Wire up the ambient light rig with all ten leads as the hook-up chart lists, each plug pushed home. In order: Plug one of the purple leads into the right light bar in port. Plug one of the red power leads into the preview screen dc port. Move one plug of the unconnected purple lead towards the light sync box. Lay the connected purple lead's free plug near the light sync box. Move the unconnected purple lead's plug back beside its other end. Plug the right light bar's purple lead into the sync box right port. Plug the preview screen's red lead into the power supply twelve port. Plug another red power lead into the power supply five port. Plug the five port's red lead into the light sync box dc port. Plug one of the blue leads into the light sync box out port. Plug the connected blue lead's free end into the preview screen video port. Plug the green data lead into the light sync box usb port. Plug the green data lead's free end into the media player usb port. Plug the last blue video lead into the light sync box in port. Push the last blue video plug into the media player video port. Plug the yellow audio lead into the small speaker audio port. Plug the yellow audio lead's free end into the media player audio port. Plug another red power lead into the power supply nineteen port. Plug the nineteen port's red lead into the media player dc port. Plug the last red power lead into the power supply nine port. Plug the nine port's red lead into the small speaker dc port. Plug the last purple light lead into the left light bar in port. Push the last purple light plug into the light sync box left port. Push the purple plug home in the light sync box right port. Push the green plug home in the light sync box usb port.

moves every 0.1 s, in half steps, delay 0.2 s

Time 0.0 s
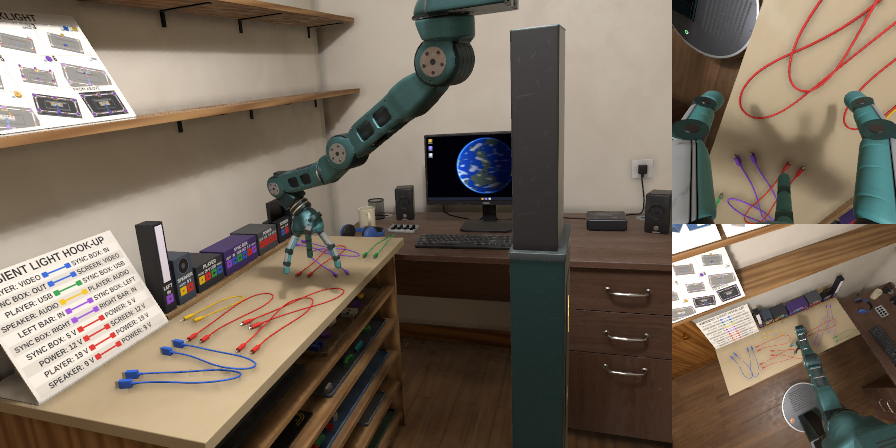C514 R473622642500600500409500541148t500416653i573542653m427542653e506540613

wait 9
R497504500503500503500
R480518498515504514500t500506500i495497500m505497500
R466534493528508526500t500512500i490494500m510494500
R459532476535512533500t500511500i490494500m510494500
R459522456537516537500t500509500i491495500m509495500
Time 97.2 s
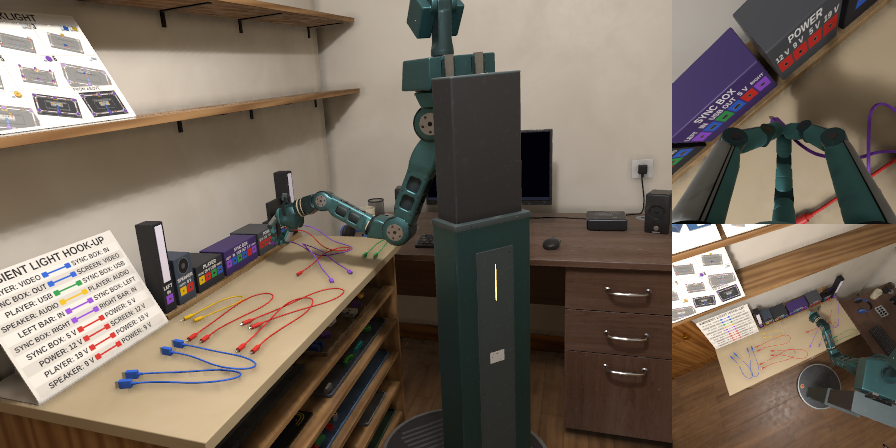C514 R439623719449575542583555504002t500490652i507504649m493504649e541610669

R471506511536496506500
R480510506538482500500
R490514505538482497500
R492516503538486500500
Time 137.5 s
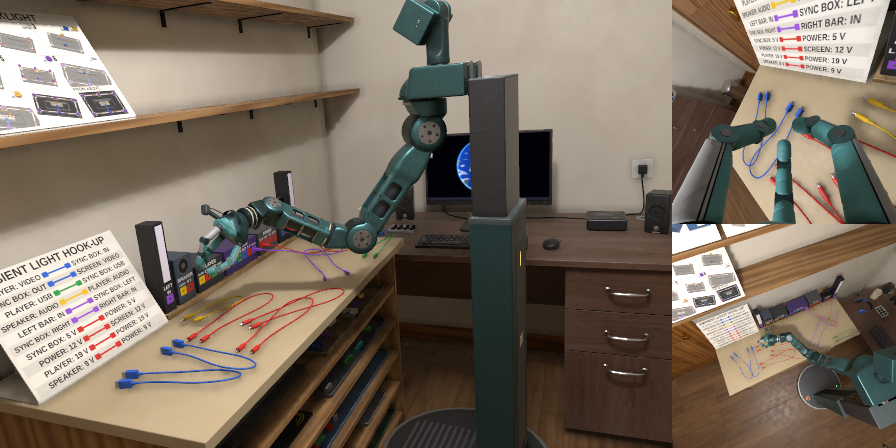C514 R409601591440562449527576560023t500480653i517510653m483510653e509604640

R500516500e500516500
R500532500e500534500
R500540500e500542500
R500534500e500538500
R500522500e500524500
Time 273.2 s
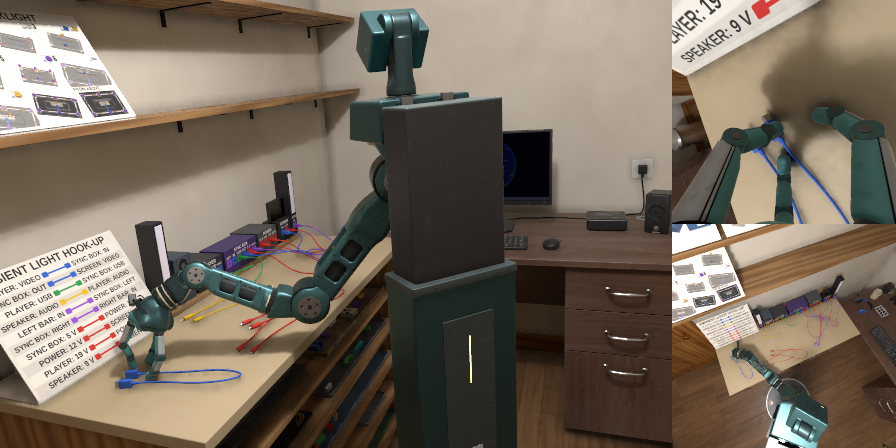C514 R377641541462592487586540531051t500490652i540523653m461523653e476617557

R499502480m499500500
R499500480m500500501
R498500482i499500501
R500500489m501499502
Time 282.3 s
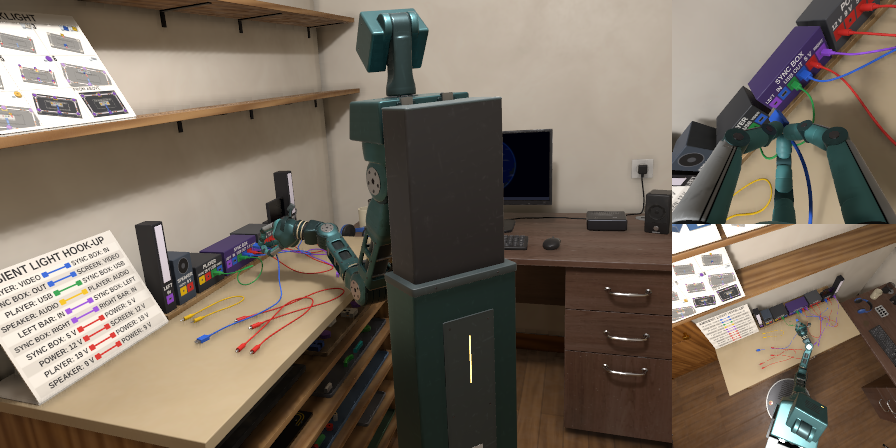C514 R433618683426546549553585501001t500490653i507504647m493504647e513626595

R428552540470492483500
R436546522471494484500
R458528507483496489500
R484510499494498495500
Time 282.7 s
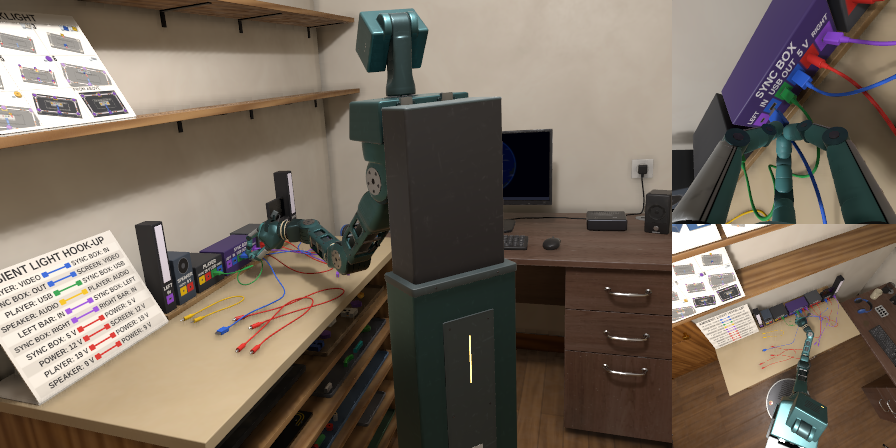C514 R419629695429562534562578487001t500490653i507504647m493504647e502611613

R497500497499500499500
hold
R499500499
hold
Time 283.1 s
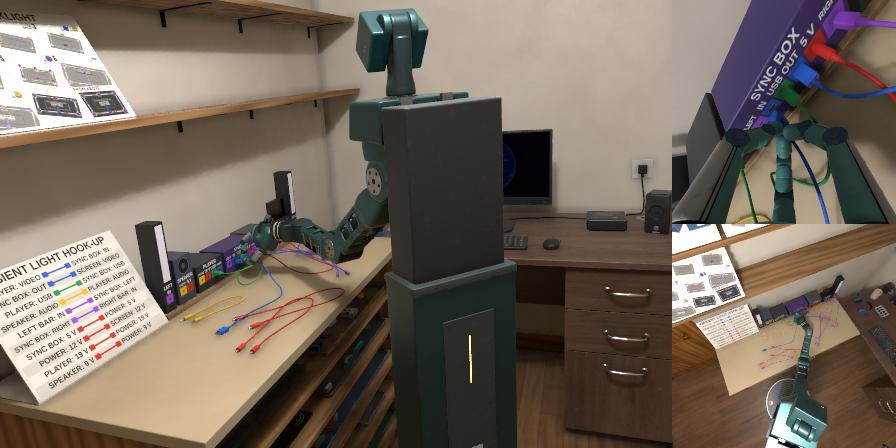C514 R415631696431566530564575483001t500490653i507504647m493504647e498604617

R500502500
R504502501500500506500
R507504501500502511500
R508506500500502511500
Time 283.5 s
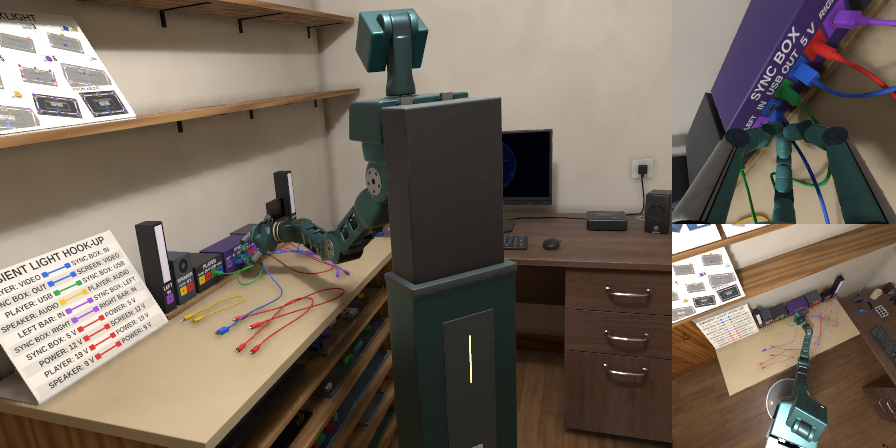C514 R415631696431566530564575483001t500490653i507504647m493504647e498604617

R507506501500502511500
R507504501499500513500
R504504501499500510500
R500502503
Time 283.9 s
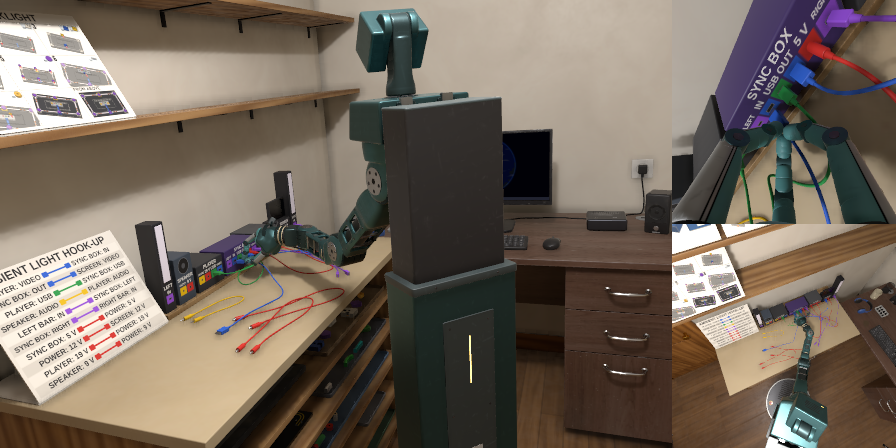C514 R416632696426559531557581482001t500490653i507504647m493504647e500606616

R493500505
R489500503
R489500503
R489502503
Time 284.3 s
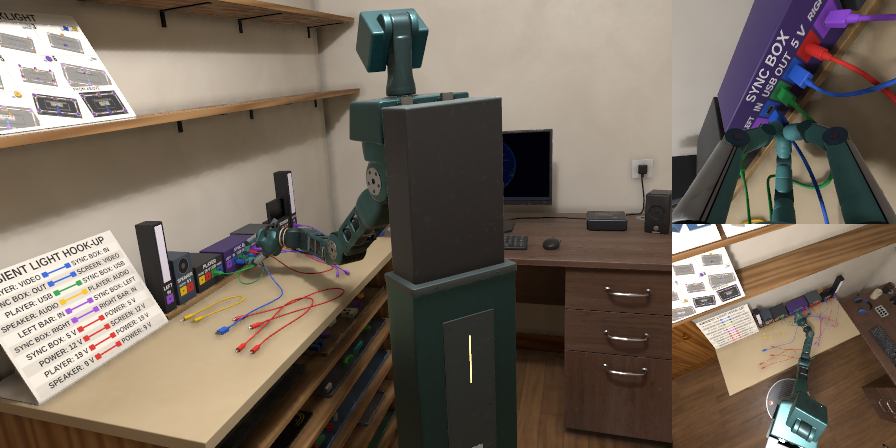C514 R416633697424557531554582482001t500490653i507504647m493504647e500605617

R487500505
R486500506
R483500506t500499499
R482500505t500499498
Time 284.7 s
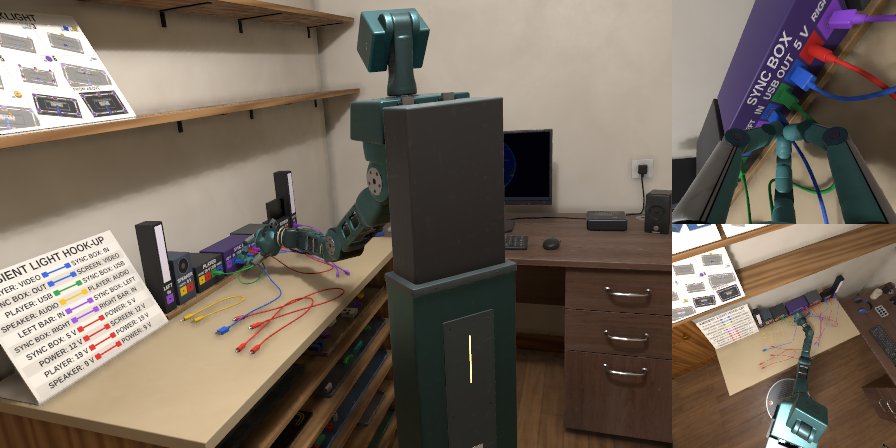C514 R415633697424557531554582482001t500490653i507504647m493504647e498602619

R482500505
R483500504t500500498
R483498504501500501500
R480498504t500501501
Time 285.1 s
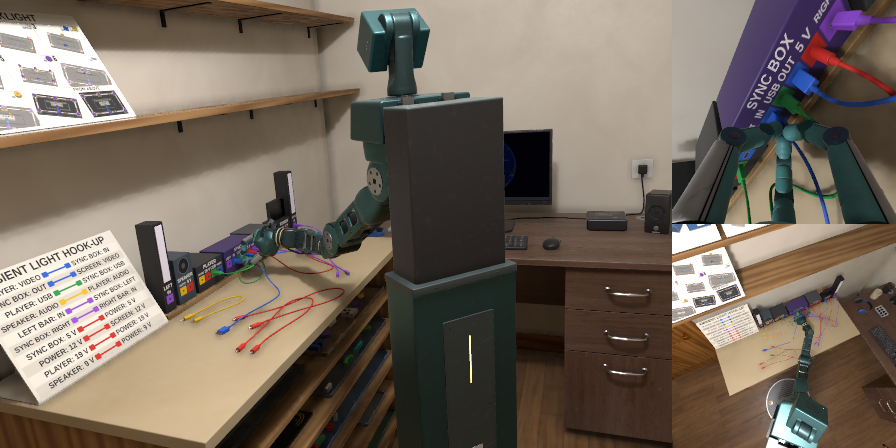C514 R413633698424557531554582482002t500489651i507504646m493504647e497599621

R480498504
R496506502499500499500
Rt500500501
R494506503500500500500
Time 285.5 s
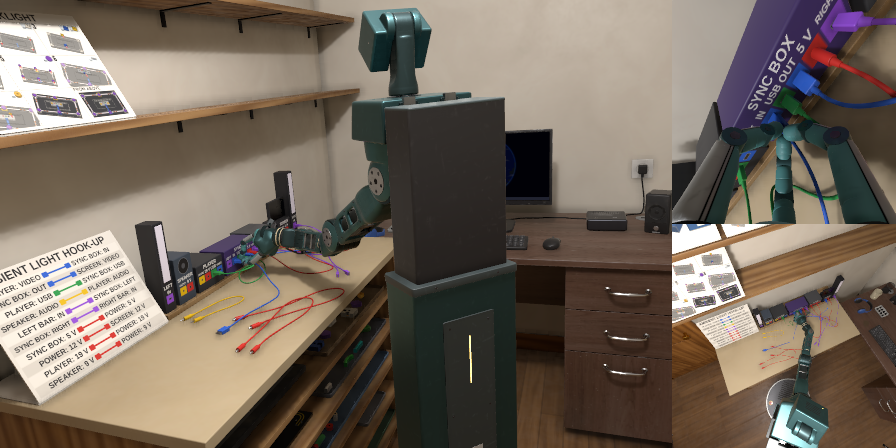C514 R413633698424557531554582482002t500490652i507504646m493504646e496597622

R494502503t500501501
R496502504
Rt500502500
Rt500498499i496498500m505497499
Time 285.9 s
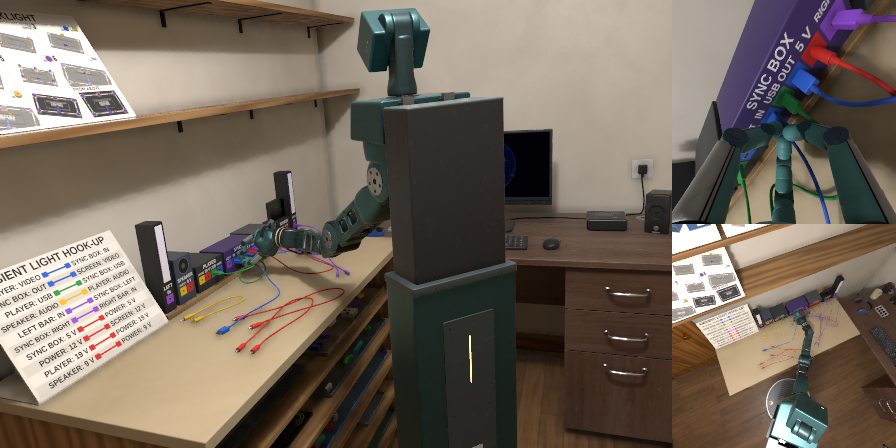C514 R413633698424557531554582482002t500490653i507504646m493504646e496598621

Rt500490499i511506508m490506507
Rt500489499i513507509m488507508
Rt500493500i514508508m487507508
Rt500499500i510506504m492504504
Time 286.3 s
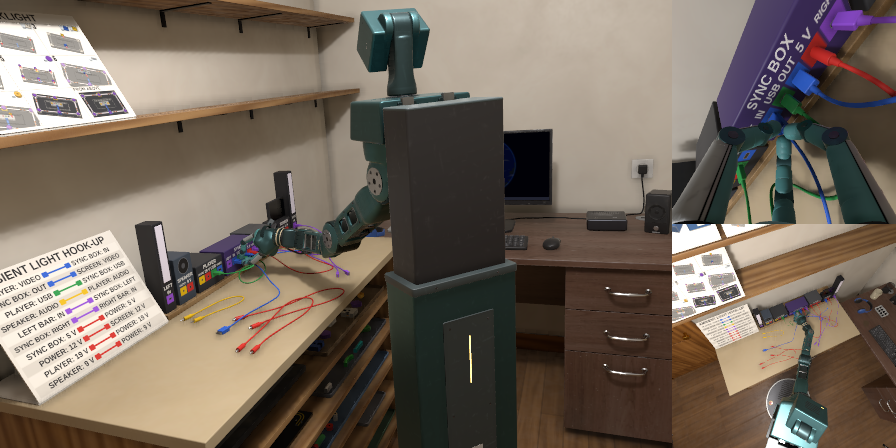C514 R413633698424557531554582482010t500484652i510506650m489506650e497598621

R508494497m500500499
R521484492i505503501m504498497
R530476462507488504500t500501500i503502500
R531472419516472509500
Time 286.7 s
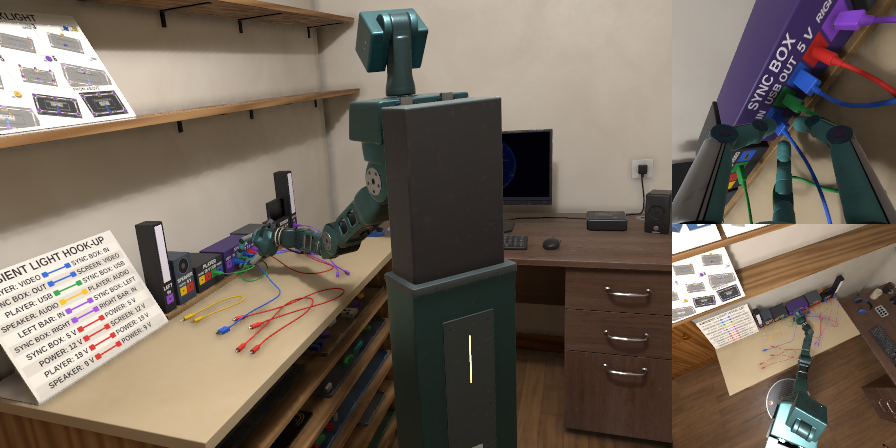C514 R414633698424557531554582482026t500481652i520511655m481511654e497599621

R525476384517460508500i496498498
R514482369516454504500i495497498
R509490364513452498500i495497498
R509494364510450493500
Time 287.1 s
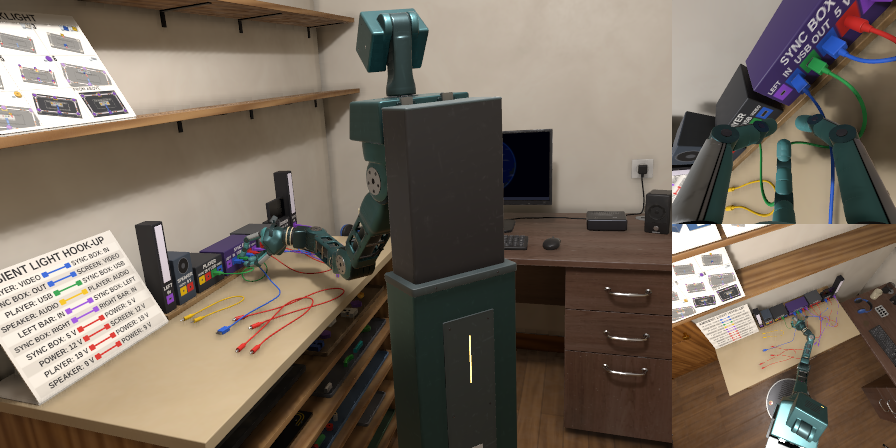C514 R419627679417551520553585502024t500482652i520512654m484509652e505614611

R509498364509450490500
R509500364509450487500
R503504361509448481500
R497508361509444478500
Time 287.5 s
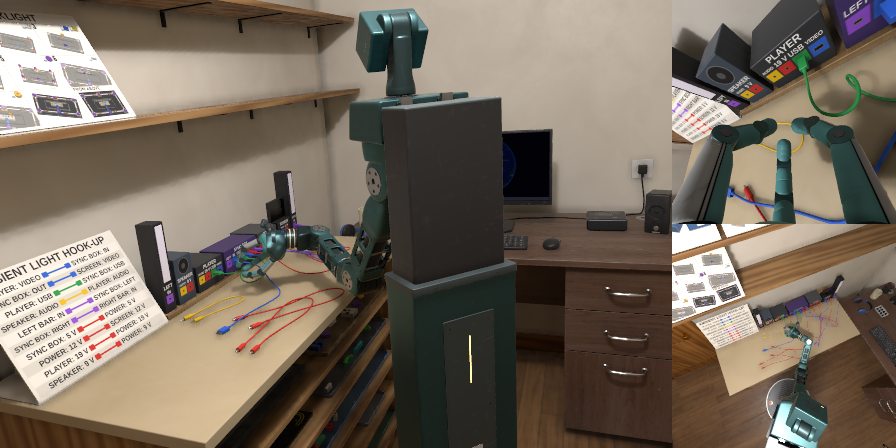C514 R422626650417556495553581527021t500482652i517510653m484509652e508622601

R494512362507442474500
R493516363506440470500
R493522374500440465500
R491530391493444461500
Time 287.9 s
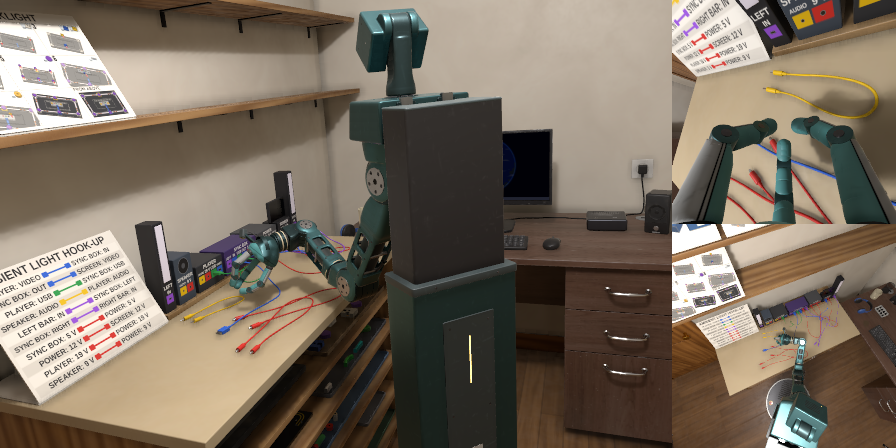C514 R422629620435570470550569553021t500482652i516510653m484509652e505623596

R494524429492460471500
R499510472495482487500
hold
hold
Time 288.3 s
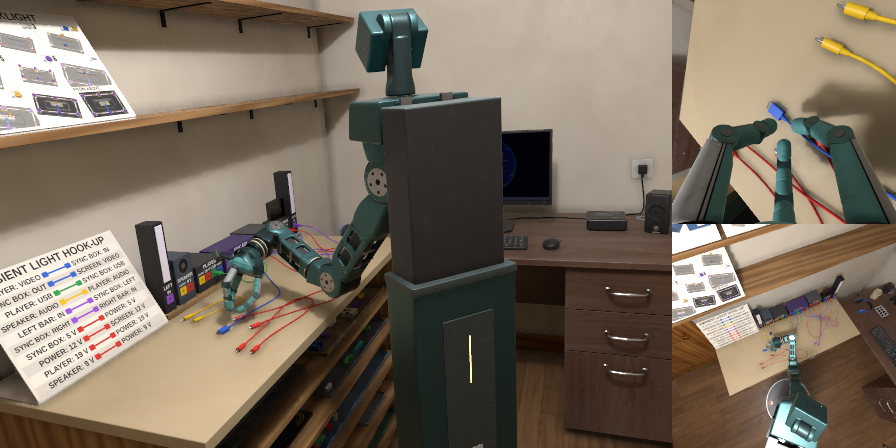C514 R421634600466580450544560567021t500482652i516510653m484509652e494619596

R489514482t500499500i501500500m499500500
R477530466
R479536467499498499500
R488532481
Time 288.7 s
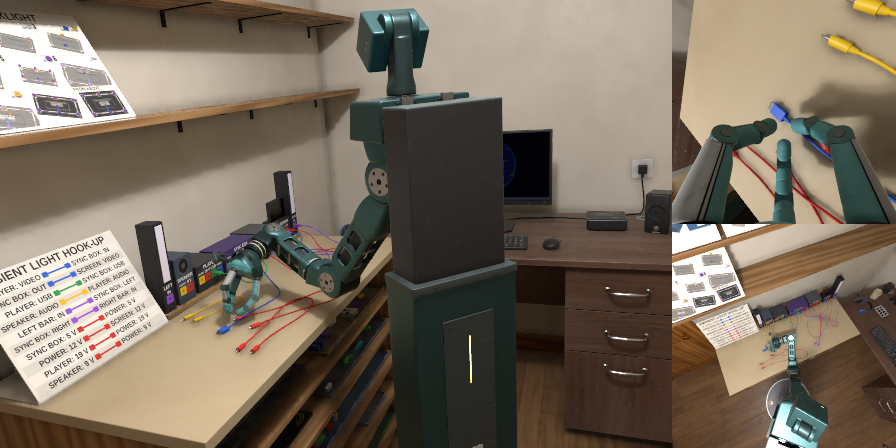C514 R420636597467580450543560567022t500481652i517510653m483510652e493619595

R497522492
R500514500
hold
R500502500
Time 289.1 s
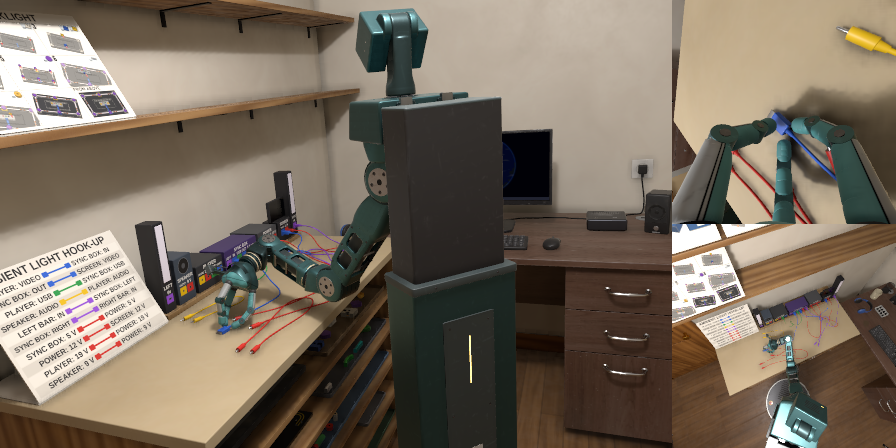C514 R418642594468580449543560567023t500481652i517510653m483510652e493620592

hold
hold
Ri486492494m513492494
Ri485492493m516491491
Rm515491491
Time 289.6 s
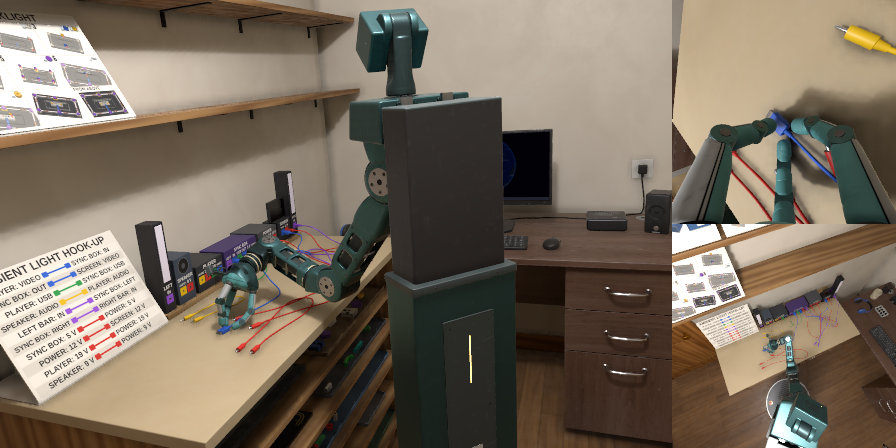C514 R418643594467580449543560567022t500481652i516509652m483510652e493620592

Rm515492489
hold
hold
hold
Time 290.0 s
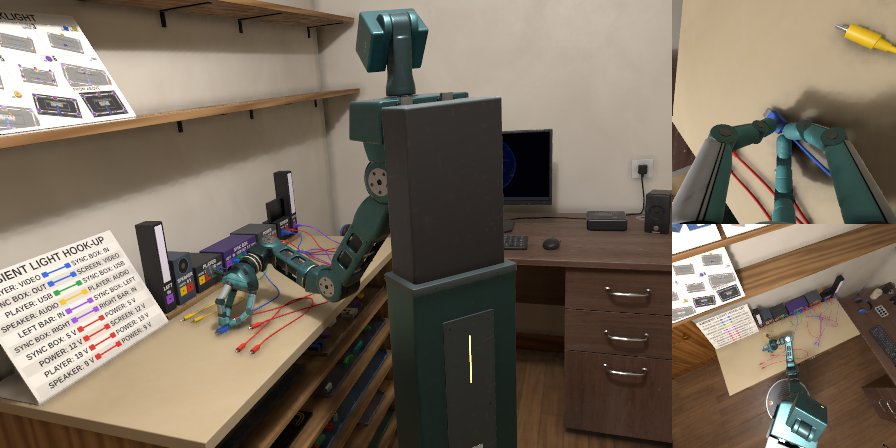C514 R418643594468580449543560567008t500481652i508504649m493504648e493620592

Ri493496496
hold
hold
R500490500
R500478500
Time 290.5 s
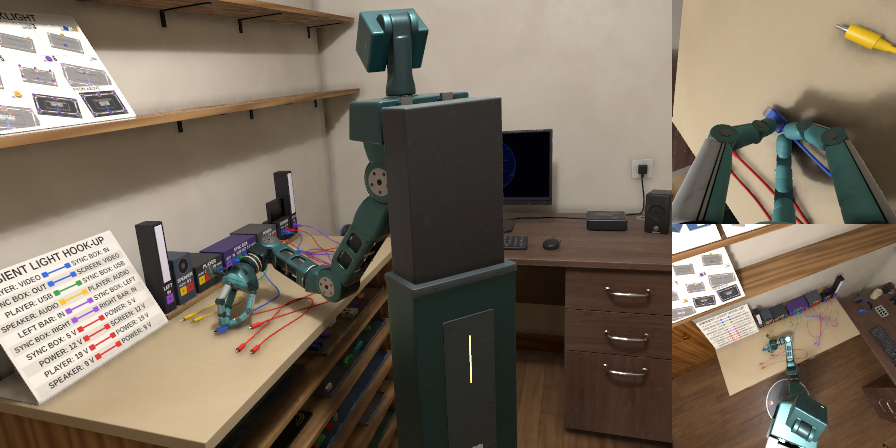C514 R418643594468580449543560567008t500481652i508505649m493504648e493620592

R500458500
R500442500
R501434499
R501438499
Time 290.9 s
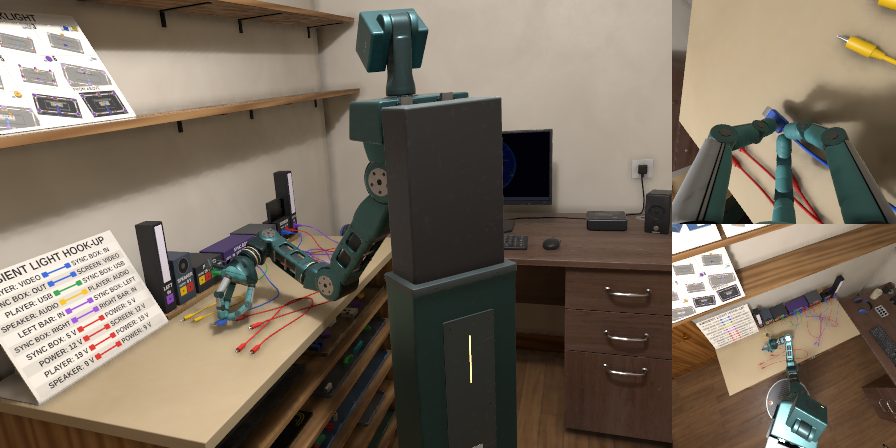C514 R418636594467580449543560567008t500481652i508505649m493504648e492619592

R500462500
R500488500
hold
hold
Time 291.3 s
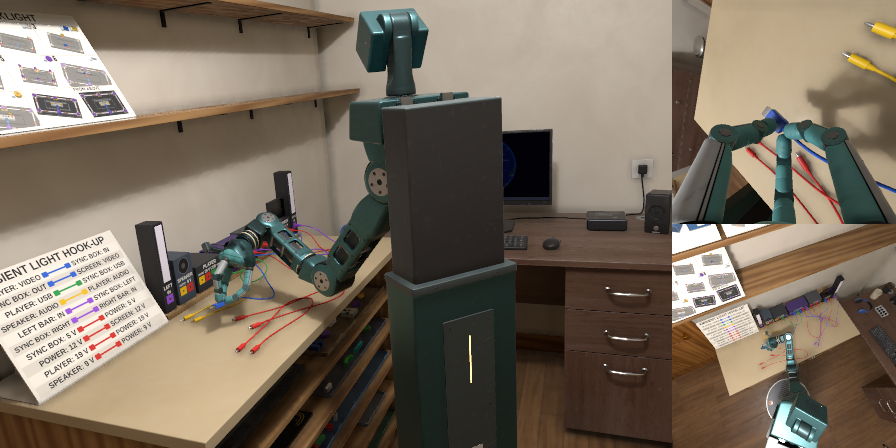C514 R418626594468580449543560567008t500481652i508505649m493504648e490617594

Rt500505500i485491489m514492489
hold
hold
Ri486492490
Rt500502500
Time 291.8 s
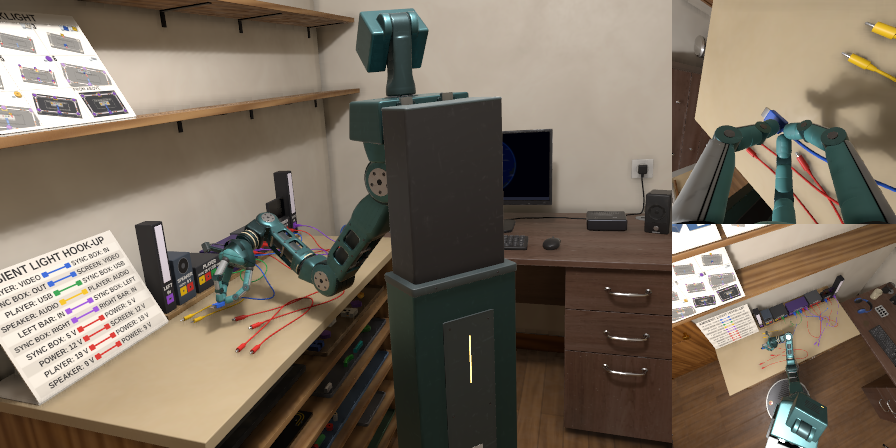C514 R418626594468580449543560567004t500485652i507504648m493504648e490617594

Rt500503500
Rt500504500
hold
hold
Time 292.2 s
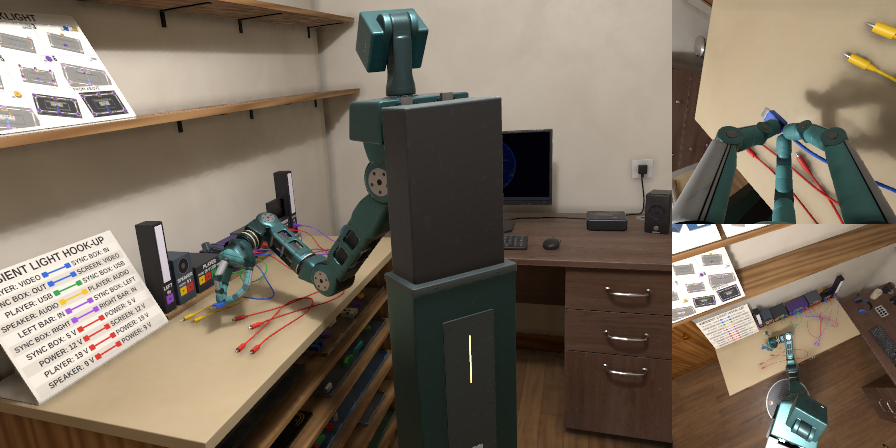C514 R418626594468580449543560567004t500485653i507504648m493504648e490617594

hold
R513500539504524504500
R527500577509546508500
R535500589507554510500
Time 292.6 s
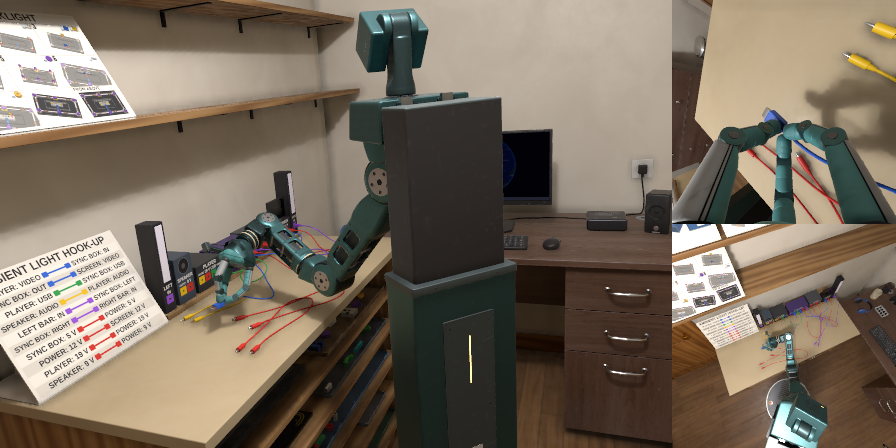C514 R418626594466580450544560566003t500486654i507504648m493504648e490617594

R535498584506554508500
R530494577503554508500
R527490574503554508500
R524488574502554510500
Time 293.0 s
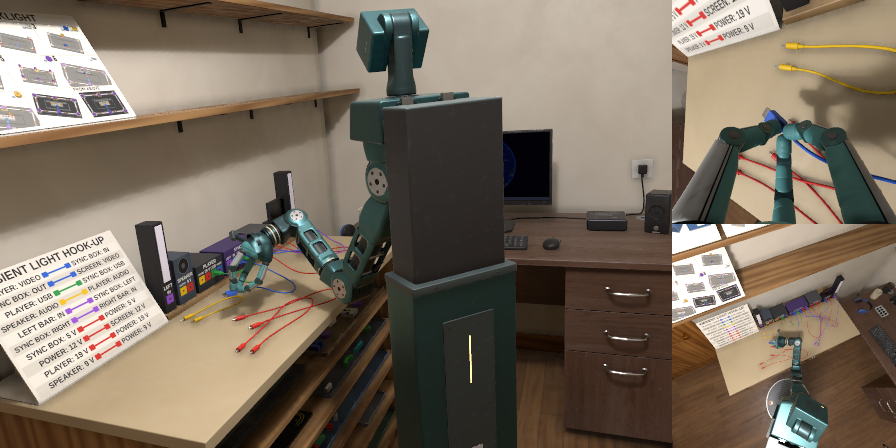C514 R425626614445579472564561547003t500486654i507504648m493504648e501623594

R522486577502554510500
R519482580502554513500
R512478584501554514500
R502480592498554514500
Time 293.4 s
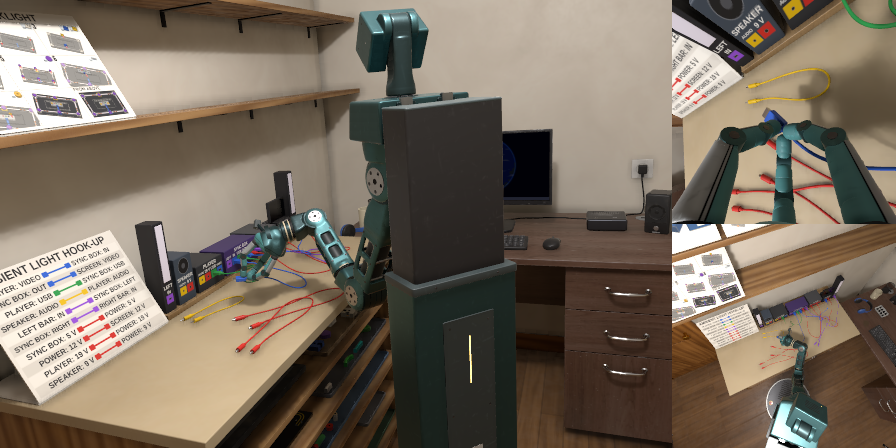C514 R429623631433575498573566520003t500487653i507504648m493504648e510628590

R491484604496552513500
R471494612493546510500
R448506613492538506500
R430528599484524496500
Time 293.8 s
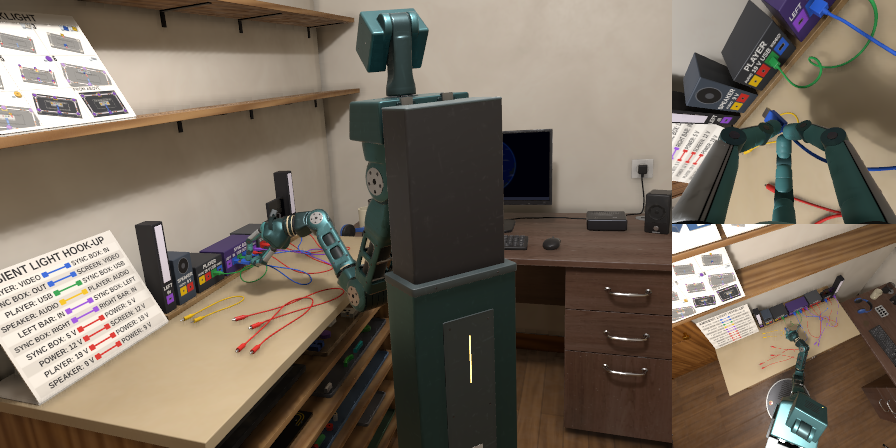C514 R429619653430568523568573490003t500487653i507504648m493504648e511628590

R423546578478512488500
R427552555477502484500
R439548534477496481500
R465528514484496488500
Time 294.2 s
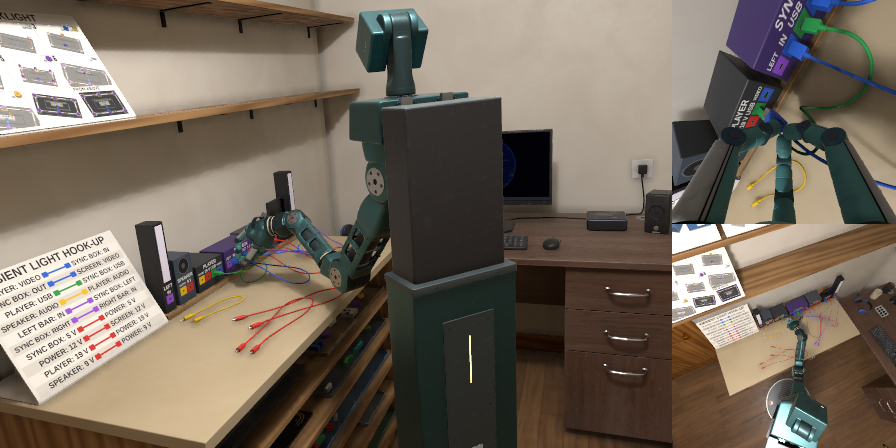C514 R415626673437574523568567470003t500487653i507504648m493504648e500618601

hold
hold
hold
hold
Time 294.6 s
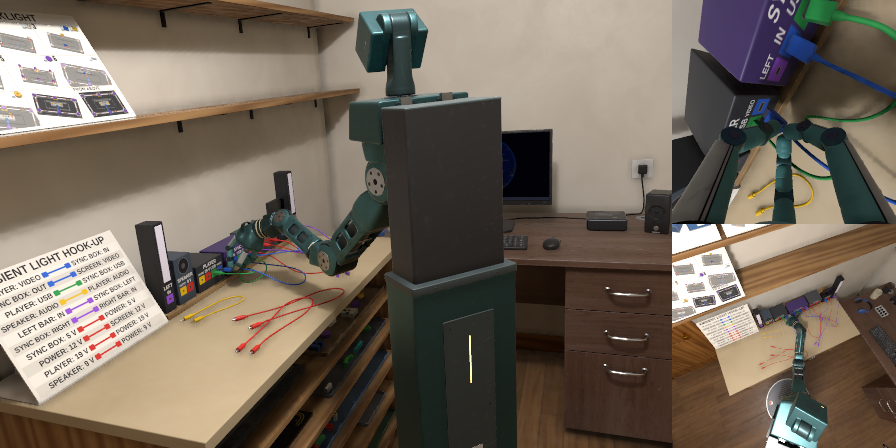C514 R409631676442580515573559466003t500487653i507504648m493504648e493609609

R497502500
R497502500503500500500
R496500499507500501500
R496502499510502501500
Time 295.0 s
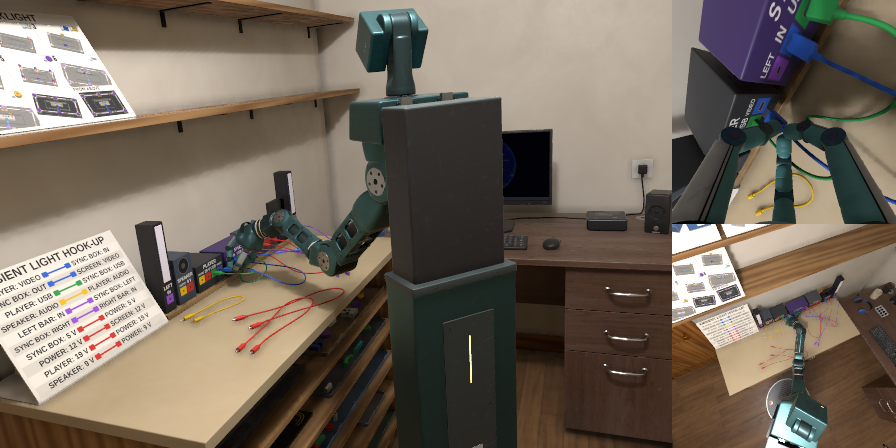C514 R409631676442580515573559466003t500487653i507504648m493504648e493609609

R494504500510502501500
R494504500510500501500
R497506500510500501500
R496504502507500501500
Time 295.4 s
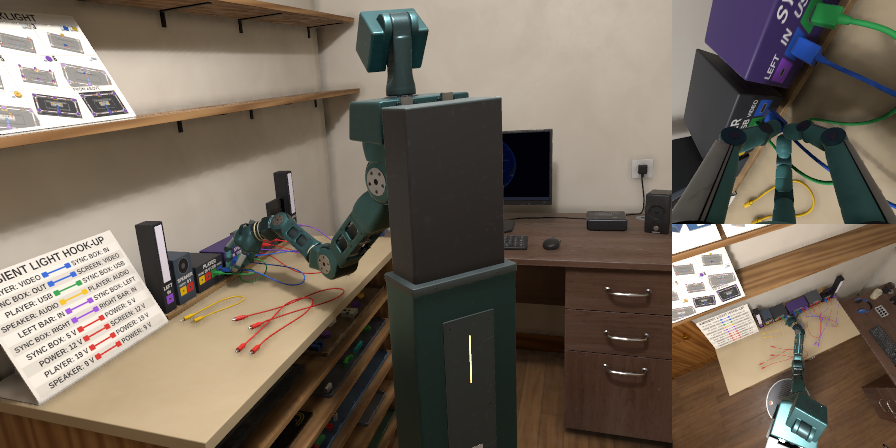C514 R408632676442579521572562469003t500487653i507504648m493504648e493611607

R492500503
R489498503
R489500503
R487500502
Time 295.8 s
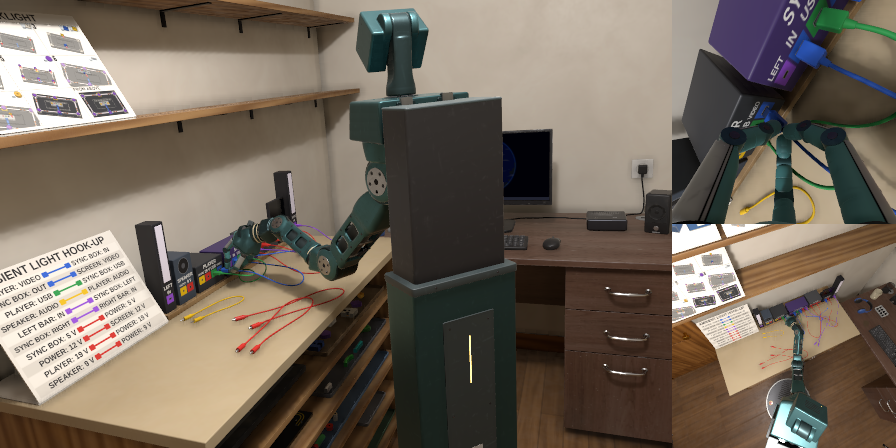C514 R406632676441577524572563472003t500487653i507504648m493504648e493611606

R486500503
R483500506
R480500506
R480502506t500498499
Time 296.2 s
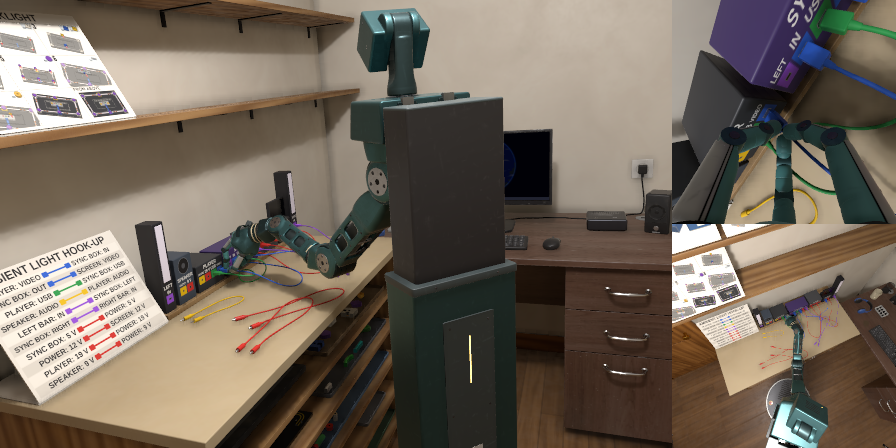C514 R405632677442578524572563472003t500487653i507504648m493504648e492610607

R483502504t500497498
R482502505t500495498
R479500505
R496504502500500500500t500500501
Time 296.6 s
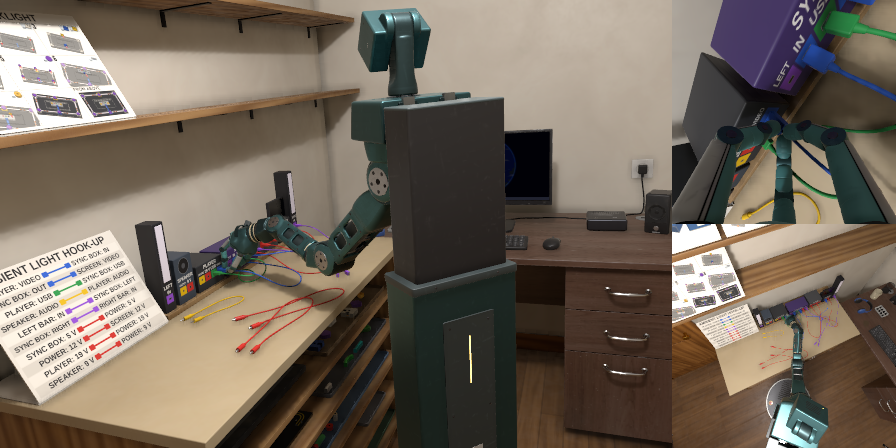C514 R404632678442578524573563472004t500485652i507504648m493504648e491608608

Rt500502501
hold
hold
hold
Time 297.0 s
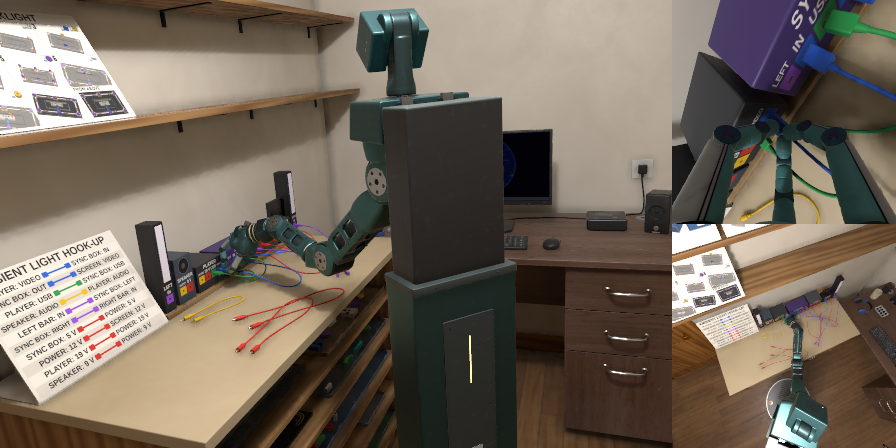C514 R404633678443578524573562472005t500484652i507504648m493504647e491608608

hold
R494502503t500497501i495497498m506497497
R496500502t500495501i513507506m488507506
R503492500i515508507m486508507
R511482488500496500500i516509507m484509507
R518470451508480500500i506503502m489507504
